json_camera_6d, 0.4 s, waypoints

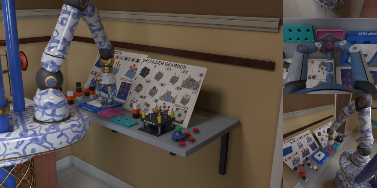R -168 34 1655, 0 96 28, -31 -27 91, 28, tips 0 -23 146, 19 11 146, -19 11 146. Base. Camera 583, 0 -96 -28
{"arm": {"position": [-0.168, 0.034, 1.655], "rotation": [-0.951, 0.085, -0.296, -0.308, -0.266, 0.913], "gripper": 0.028, "thumb": [0.000, -0.023, 0.146], "index": [0.019, 0.011, 0.146], "middle": [-0.019, 0.011, 0.146]}, "base": [0.000, 0.000, 0.000]}

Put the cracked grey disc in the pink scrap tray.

{"arm": {"position": [-0.172, 0.042, 1.661], "rotation": [-0.951, 0.083, -0.297, -0.309, -0.271, 0.912], "gripper": 0.014, "thumb": [0.000, -0.013, 0.142], "index": [0.006, 0.004, 0.140], "middle": [-0.006, 0.005, 0.140]}, "base": [0.000, 0.000, 0.000]}
